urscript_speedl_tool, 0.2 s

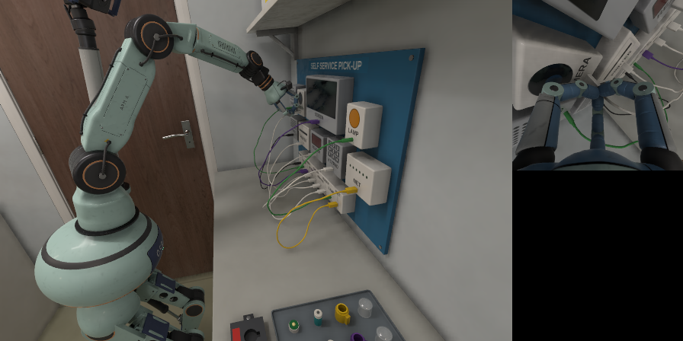R 134 198 966, 63 76 13, -75 64 -13, 0, tips 0 -6 130, 8 5 133, -8 5 133. Base. Camera 539, -4 42 91, 100 9 0

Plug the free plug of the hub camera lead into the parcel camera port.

speedl(in_tool([-0.002, 0.014, -0.013, 0.00, 0.00, 0.00]), a=5)
rq_move(255)
set_thumb([0.000, -0.008, 0.006])
set_index([0.000, 0.004, 0.005])
set_middle([-0.005, -0.001, 0.005])
set_base([0.000, 0.000, 0.00])
